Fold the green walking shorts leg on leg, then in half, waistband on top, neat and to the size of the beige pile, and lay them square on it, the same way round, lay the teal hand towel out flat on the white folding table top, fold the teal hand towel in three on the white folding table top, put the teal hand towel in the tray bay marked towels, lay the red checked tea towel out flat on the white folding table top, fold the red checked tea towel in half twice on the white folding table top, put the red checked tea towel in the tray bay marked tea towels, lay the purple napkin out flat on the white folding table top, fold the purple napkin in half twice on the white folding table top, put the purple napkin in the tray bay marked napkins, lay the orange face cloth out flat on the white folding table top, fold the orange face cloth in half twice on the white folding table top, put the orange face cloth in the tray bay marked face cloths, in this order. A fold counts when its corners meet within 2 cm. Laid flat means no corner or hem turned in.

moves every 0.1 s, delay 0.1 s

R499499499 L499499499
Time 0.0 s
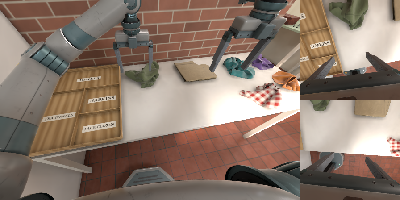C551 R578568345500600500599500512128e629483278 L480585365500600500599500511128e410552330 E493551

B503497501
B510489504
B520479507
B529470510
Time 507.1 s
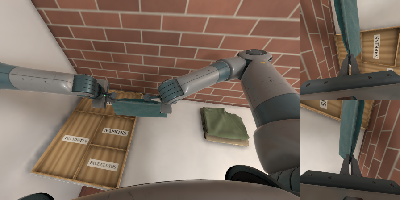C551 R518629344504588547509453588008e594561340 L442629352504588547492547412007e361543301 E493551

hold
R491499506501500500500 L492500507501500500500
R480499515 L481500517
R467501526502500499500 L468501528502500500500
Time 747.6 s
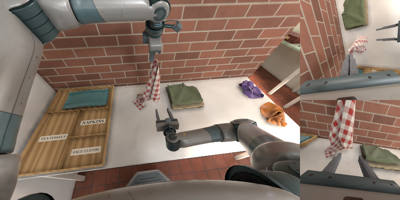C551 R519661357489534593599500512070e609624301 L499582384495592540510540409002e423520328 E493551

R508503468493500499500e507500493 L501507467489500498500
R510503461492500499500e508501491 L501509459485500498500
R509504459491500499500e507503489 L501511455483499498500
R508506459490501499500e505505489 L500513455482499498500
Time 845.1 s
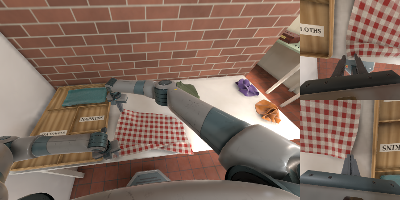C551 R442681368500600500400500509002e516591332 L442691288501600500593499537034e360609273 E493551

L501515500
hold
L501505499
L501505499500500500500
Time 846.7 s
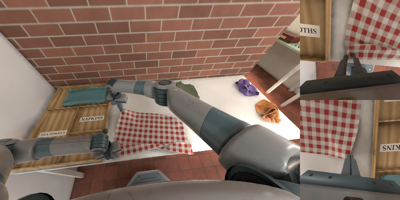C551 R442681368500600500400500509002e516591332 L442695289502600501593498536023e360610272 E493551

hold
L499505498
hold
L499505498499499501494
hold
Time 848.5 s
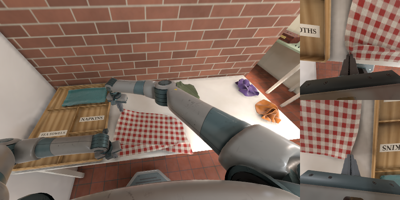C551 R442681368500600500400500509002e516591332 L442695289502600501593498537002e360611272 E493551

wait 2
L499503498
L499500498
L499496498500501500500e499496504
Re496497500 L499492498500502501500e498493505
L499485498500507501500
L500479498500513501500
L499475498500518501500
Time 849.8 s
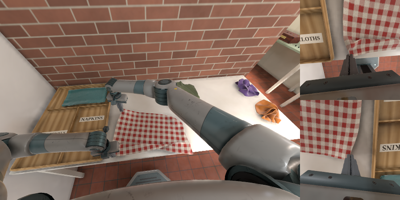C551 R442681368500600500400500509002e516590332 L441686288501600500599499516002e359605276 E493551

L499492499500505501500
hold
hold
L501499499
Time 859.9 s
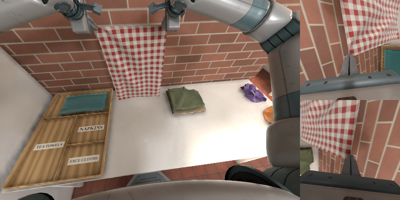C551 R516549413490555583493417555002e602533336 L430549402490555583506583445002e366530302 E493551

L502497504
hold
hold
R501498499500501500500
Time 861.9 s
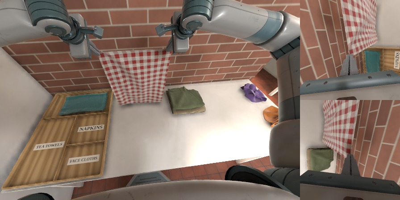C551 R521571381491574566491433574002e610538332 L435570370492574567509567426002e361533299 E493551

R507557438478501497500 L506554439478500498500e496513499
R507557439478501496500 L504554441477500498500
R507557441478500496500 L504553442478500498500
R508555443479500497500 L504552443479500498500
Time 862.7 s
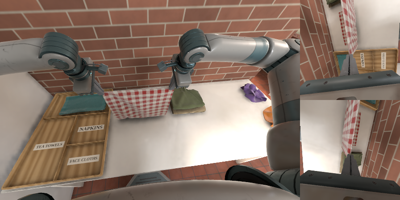C551 R526604347496595530489469594002e612552332 L438603336496595531511531406002e358545298 E493551

R507547449484500498500e501526498 L507549450484500498500
R507547450484500498500e502527497 L506547451484500498500e499525500
R507547451484500498500 L505545451484500498500
R508545453484500498500 L504541453484500498500
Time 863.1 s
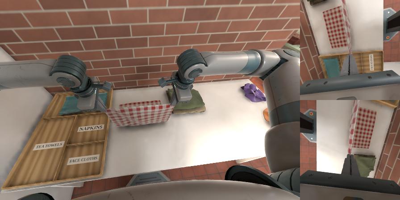C551 R527619332498599514488486598002e613560332 L440618321498599515512515402002e358553298 E493551

R507538460486500498500 L503536460486500499500
R505528469489500498500 L502528469489500499500
R503516481 L501518480
L500509489496500500500
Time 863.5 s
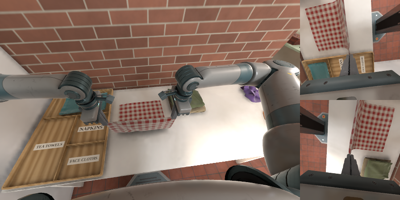C551 R529630321499600501488498599002e613567330 L441628311500600502512502401002e358559298 E493551

hold
R501500497
hold
hold
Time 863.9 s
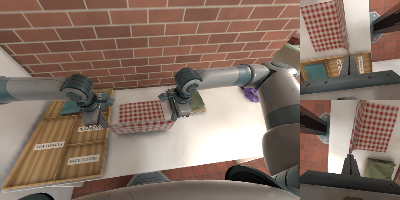C551 R529630320499600500488500599002e613568330 L441629310500600500512500401002e358560298 E493551

L500499499
hold
R501499503 L500499503
R500499512 L499499511
R498501522 L498500521
R496503533 L496501533
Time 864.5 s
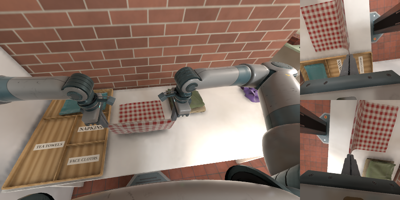C551 R529630322499600500488500599002e613568330 L441629312500600500512500401002e358560298 E493551

R495510541499500500500 L495506542500500500500
R494520546498500500500 L494516547499500500500
R494531548498500499500 L494528548498500500500
R495539549497500499500 L494538548497500500500
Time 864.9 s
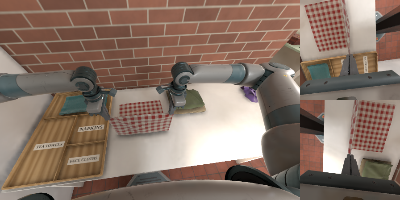C551 R527636336500600498488502599002e612570331 L440634326500600498512498401002e360562300 E493551

R495543548497500499500 L494544548497500499500
R495544548497500499500 L493546547497500499500e518521513
R495545548497500499500 L492547547496500499500
R495547549497500500500 L492548546496500500500
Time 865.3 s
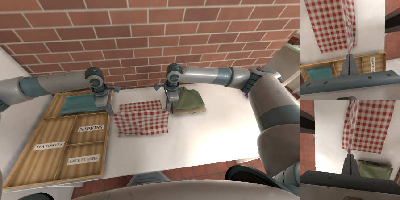C551 R525650351501600493488507599002e606577332 L438648341501600493512493401002e364569303 E493551

R495547548496500500500 L493548545496500500500
R495545546496500500500e467518510 L493547543497500500500
R494542543497500499500 L493544541497500500500
R495539540498500499500 L492541540497500500500
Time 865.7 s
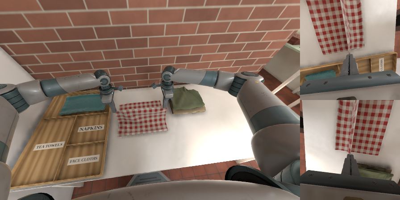C551 R523664365501599487488513598002e597583335 L436663354502599488512487402002e372576308 E493551

R495537538498500499500 L492538538
R495534536498500500500 L493536536498500500500
R495532534498500500500 L494535534498500500500
R495530533498500499500 L494534532498500500500
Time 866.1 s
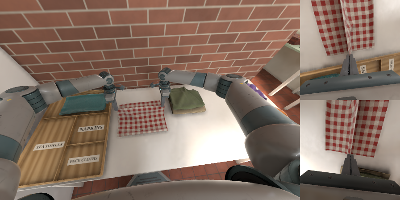C551 R521676377501599483489517598002e586588337 L434675366502599484512484402002e382583313 E493551

R496526529 L495531527498500500500
R497521523499500499500 L496525522
R499515516 L498517515499500500500
hold
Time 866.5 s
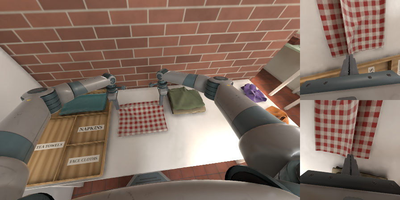C551 R520683384502598481489519597002e577591338 L433683373503598481512481403002e390587315 E493551

hold
hold
hold
hold
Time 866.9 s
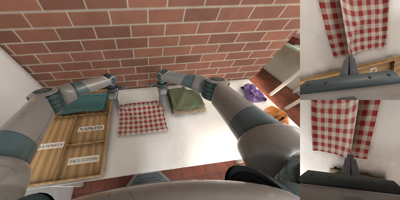C551 R520684386502598481489519598002e574592338 L433685375503598481512481403002e393589316 E493551

R501488494 L500487493e495491501
R502476489501499500500 L501475487501500501500
R504463484502500500500 L503461481502500501500
R505456481503500500500e530477501 L504455478503500501500
R504456482503500500500 L503454481503500500500
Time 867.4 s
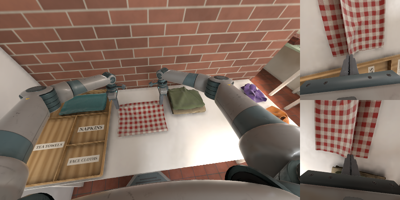C551 R520679384502598482488518598002e579589338 L433679372502598483512483402002e388585315 E493551

R503460485503500500500 L501459486503500500500
R502470489503500500500 L500468491502500500500
R502479494503500500500 L500479495502500500500
R500491500501500500500 L500491500
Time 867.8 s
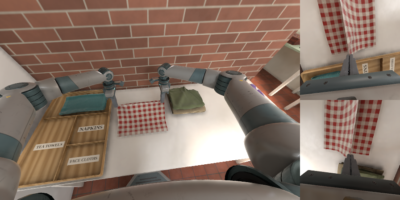C551 R521666379502599487488513598002e588582338 L434666368502599487512487402002e379577313 E493551

R499501506 L499501506500500500500
R498511513498500500500 L498511513499500500500
R498518518 L497519519498500500500
R497523522498500500500 L497524522
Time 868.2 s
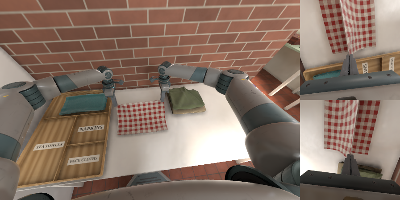C551 R521666381501599487488513598002e587582339 L434666369502599487512487402002e380578313 E493551

R498526523 L497527522498500500500
R498525520499500499500 L498526520
R500524517499500499500 L498524518
R500524514 L498523515500500501500
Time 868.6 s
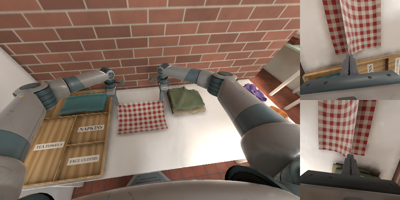C551 R520675388501599484488516598002e576587340 L433675377503599484512484402002e391584317 E493551

R499523512 L498523513499500501500
R499520510500500500500 L498520510e529510509
R500515507 L498516507
R500509503 L499510504
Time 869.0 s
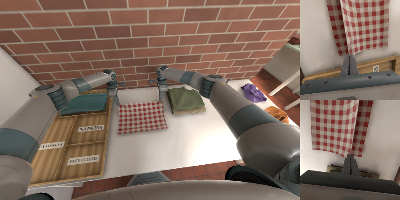C551 R519682393501599483488517598002e569590339 L432682381502598483512483402002e398587319 E493551

hold
hold
L499499498
hold
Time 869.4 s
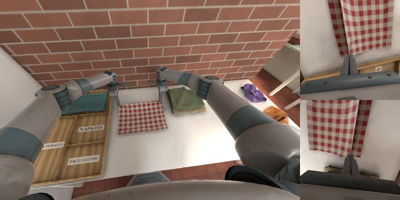C551 R519684393501599483488517598002e568591339 L432684383502599483512483402002e399588320 E493551

hold
R499503503 L499502502
R499506507 L499505506
R499511511 L498510509
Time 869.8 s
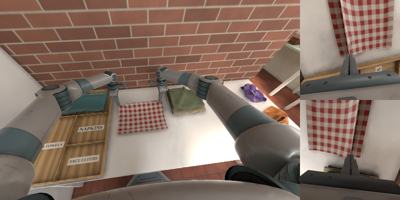C551 R519685394501599483488517598002e567591339 L432685383502599483512483402002e399588320 E493551

R500514513 L498513510
R499514511 L498514508
R500512507 L498512505
R500508503 L498508501
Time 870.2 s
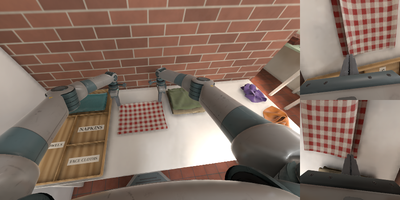C551 R519689398501598483488517598002e558593339 L431689386502598483512482402002e406590321 E493551

hold
hold
hold
L500499499
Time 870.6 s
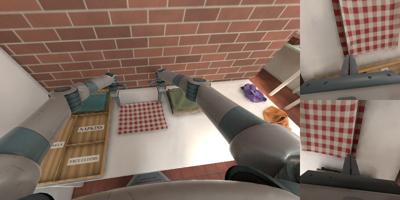C551 R518691399501599483488517598002e554594339 L431691387502599483512483402002e408592321 E493551

hold
hold
hold
R502498497
R503498496 L502498497500501500500 B501500501
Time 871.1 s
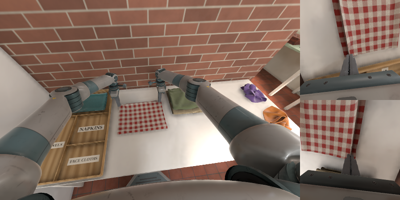C551 R518691399501599483488517598002e554594339 L431691387502599483512483402002e408592321 E493551

R506498494 L504498496 B503500503
R509499491500501499500 L507498495 B505500505
R513499488500502499500 L510499494500502500500 B507500507
R516499485 L513499492 B509499509
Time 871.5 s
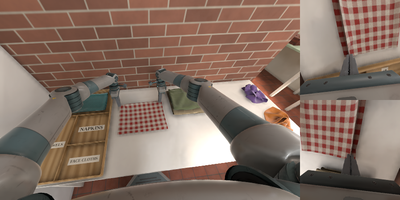C551 R520691398501599483489517598002e559594339 L432691386502599483511483402002e408592322 E493551

R519499482500503500500 L517499491500503500500 B511499511
R522499480499503500500e536499497 L519498489500503500500 B512500513
R524498477499504500500 L522498488500504500500 B514500514
R525498475499504500500 L523498487500504500500 B515500514
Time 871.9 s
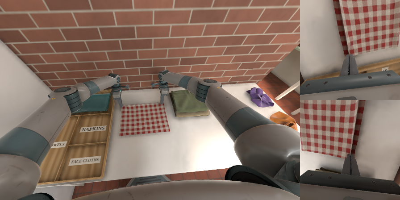C551 R525691393501599483492517598002e571594339 L438691384501599483508483402002e406592321 E493551

R527498473500504500500 L524499486499504500500e508499503 B515499515
R528499472500504500500 L526499485499504500500e509499503 B516499516
R529498470500505500500 L527498484500504500500 B516499517
R529498470499505500500 L527498484500505500500 B516500516
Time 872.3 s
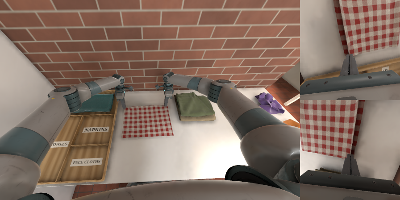C551 R533690385500599484496516599002e586593336 L445690380501599483504483402002e406591322 E493551

R527499470499505500500 L525499484500505500500 B516500516
R525498471499504500500 L524499484 B515500516
R524499472499504500500 L523499484499504500500 B514500515
R523498473499504499500 L521499485500504500500 B513499513
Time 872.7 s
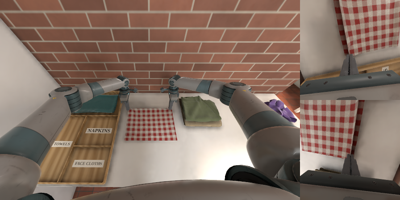C551 R541691377499599483501517599002e598593331 L453690376500599483500483401002e408592321 E493551

R521498475 L519498486500504500500 B512499512
R518499478500503500500 L517499487 B510500510
R515499481 L514499489500502500500 B508500508
R511498484500502500500 L510499490500502500500 B507500506
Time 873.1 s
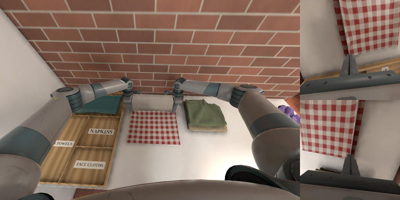C551 R547690370499599483504517598002e605593326 L459690372500599483496483401002e409592321 E493551

R508498488 L507499493 B505500505
L504499495
hold
hold
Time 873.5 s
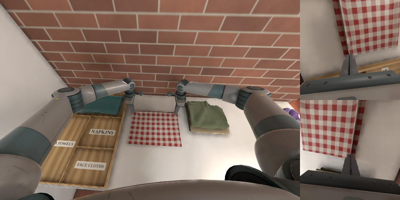C551 R550691367498599483505517598002e610593323 L462691370500599483494483402002e409593321 E493551

R501498498
hold
hold
R499499499 L499499499
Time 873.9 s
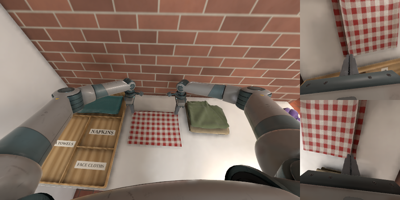C551 R550690367498599483505517598002e610593324 L462690370500599483494483402002e409593322 E493551

R499500499501500500500 L499499499500500500515
R499503497503500499500 L499498503500500500512
R499507497506500499514 L500497507500500500520
R499509500509500499500 L502495512502500500500
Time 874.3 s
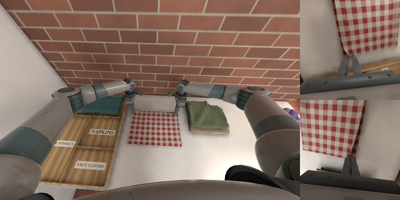C551 R550691366498599484505516599002e610593323 L462690370499599483494483402014e410593322 E493551

R499509505510500499511 L502492514504500500500
R499506508 L501484512506500500500
R499503509504500500506 L499475507507500500500
R499500507 L498470502507500500500
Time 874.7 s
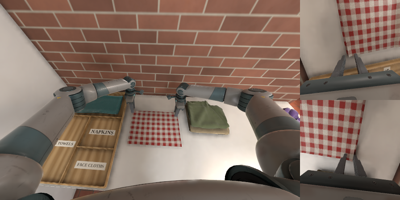C551 R550694368500600493506507600027e611594322 L462688375499599486494486401037e411592322 E493551

R499499505 L498470499
L499478498503500500500
hold
R500499500
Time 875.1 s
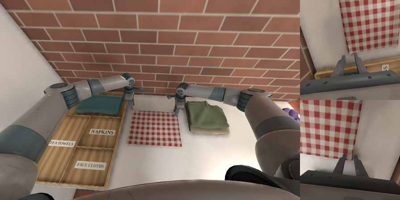C551 R550694370499600494506506600033e611595322 L462679375499600492494492400037e405587323 E493551

hold
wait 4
R499499499 L498499499
hold
hold
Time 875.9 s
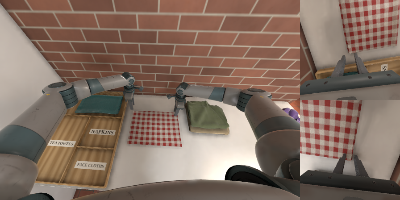C551 R550694370499600494506506600033e611595322 L462679375499600492494492400037e405587322 E493551

R499498499
hold
hold
L507495492501496500500
L515491486502492500500
